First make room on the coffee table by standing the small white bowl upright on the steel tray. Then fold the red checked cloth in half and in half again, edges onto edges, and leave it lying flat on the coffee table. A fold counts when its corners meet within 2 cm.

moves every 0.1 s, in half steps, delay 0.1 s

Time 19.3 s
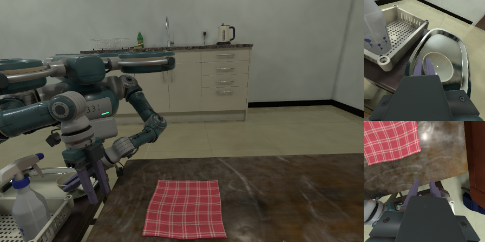C520 R446589356513599497461502408028e384542364 L398609394416550480461468586008e468580458

hold
hold
L500508500498500499519
hold
hold
hold
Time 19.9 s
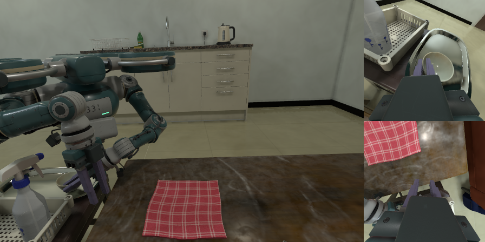C520 R446589356513599497461502408028e384542364 L398609394416550480461468587008e468580458

hold
hold
hold
hold
L504498502e509492500
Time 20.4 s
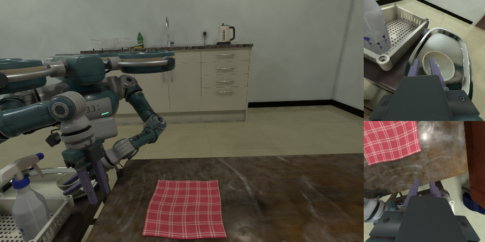C520 R446589356513599497461502408028e384542364 L398610394416550480461469587027e468581458

L510492502e514490504
L522482506
L535464510
L544450510
L540452510
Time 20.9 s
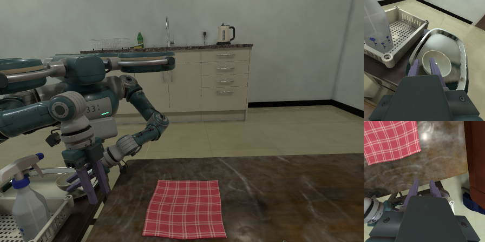C520 R446589356513599497461502408028e384542364 L402607395416550480460469586027e472578459

L525462508
L512478503
hold
hold
hold
